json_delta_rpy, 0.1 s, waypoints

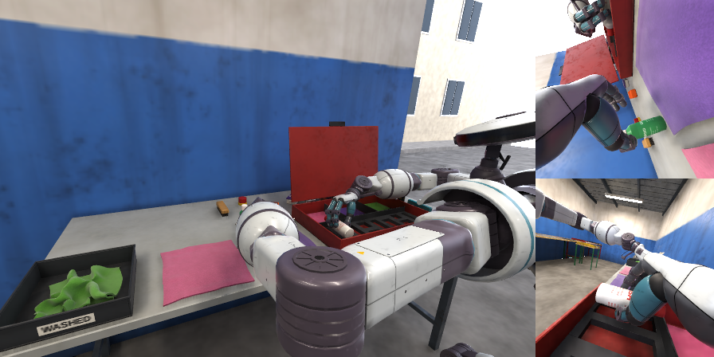R 529 202 897, -41 46 -79, 1 86 50, 40, tips 22 26 153, 30 86 154, 6 86 154. L 661 517 932, 89 18 -41, -20 98 -1, 72, tips 22 -12 153, 30 -104 155, 6 -104 154. Base. Camera -202 868 1361, 87 -40 -28, -41 -91 2

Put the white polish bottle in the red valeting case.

{"right": {"position": {"x": -0.7, "y": 0.7, "z": -1.9}, "rotation": {"roll": -0.3, "pitch": -0.3, "yaw": 0.0}, "grip": 0.21, "thumb": {"thumb_x": 1.0, "thumb_y": 17.2, "thumb_z": -3.2}, "index": {"index_x": -0.2, "index_y": -11.1, "index_z": -2.6}, "middle": {"middle_x": 0.2, "middle_y": -5.9, "middle_z": -1.8}}, "left": {"position": {"x": 1.0, "y": 0.3, "z": -0.3}, "thumb": {"thumb_x": 0.1, "thumb_y": 0.3, "thumb_z": 0.0}, "index": {"index_x": 0.0, "index_y": -0.2, "index_z": 0.0}, "middle": {"middle_x": 0.0, "middle_y": 0.6, "middle_z": 0.0}}, "base": {"forward": 0.0, "left": -0.1, "turn_left": 0.0}}
